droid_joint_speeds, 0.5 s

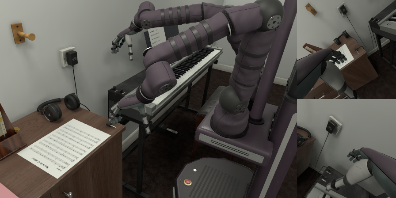R joints -68 52 -46 72 -4 47 38, 645 125 997, 0 0 -100, 100 0 0, 112, tips 40 -9 141, 22 121 137, 4 116 141, -13 113 135, -28 111 118. L joints 43 -14 -1 121 21 36 -64, 340 502 896, 0 0 -100, -100 0 0, 114, tips 15 24 137, 21 -109 141, 4 -109 140, -13 -110 136, -28 -111 118. Torso joints 384. Camera -56 1100 1409, 43 -76 -49, -86 -51 5

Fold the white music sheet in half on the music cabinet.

[0.00, 0.00, 0.00, 0.00, 0.00, 0.00, 0.00, 0.71, -0.005, 0.187, -0.100, 0.007, 0.053, -0.042, 0.000, 0.076, -0.040, -0.008, 0.076, -0.041, -0.024, 0.042, -0.038, 0.00, 0.00, 0.00, 0.00, 0.00, 0.00, 0.00, 0.00, 0.000, 0.000, 0.000, 0.000, 0.000, 0.000, 0.000, 0.000, 0.000, 0.000, 0.000, 0.000, 0.000, 0.000, 0.000, 0.000]
